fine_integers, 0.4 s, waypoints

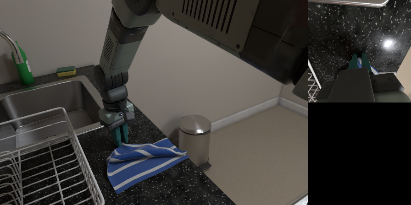R 590 20 923, 0 0 -100, 24 -97 0, 15. Camera 12 192 1383, 78 -40 -49, -48 -87 -5
59009,1979,92342,31176,3864,3,1511

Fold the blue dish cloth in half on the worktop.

58972,1917,92145,31141,3863,6,1111
